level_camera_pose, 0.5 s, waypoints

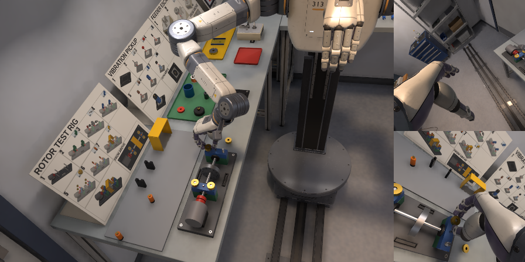R -99 846 717, 0 100 0, -93 0 38, 22, tips 14 27 124, 25 62 126, 9 66 126, -10 43 56, -22 41 51. L 236 462 640, 0 100 0, 31 0 95, 96, tips 15 12 123, 21 -106 124, 4 -106 125, -13 -107 122, -28 -104 102. Base. Camera 948, -12 73 68, 99 16 0
R475711429500600500407500538022t500500500i500500500m500500500r500500500l500500500 L559615410500600500531500595096t500500500i500500500m500500500r500500500l500500500 B500500500

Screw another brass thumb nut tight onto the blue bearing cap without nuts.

R475711429501600500420500441034t501495500i499508500m498506499r500498509l501497508
